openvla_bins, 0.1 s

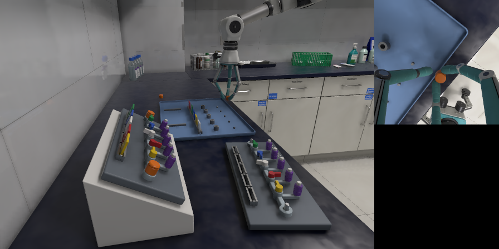R 179 -125 1030, 0 92 39, 98 -8 21, 20, tips 0 -15 198, 15 8 199, -15 7 199. Base. Camera 326, -2 -92 -38

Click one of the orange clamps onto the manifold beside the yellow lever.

117 129 131 129 125 135 7 128 128 128 128 128 128 128 128 128 128 128 128
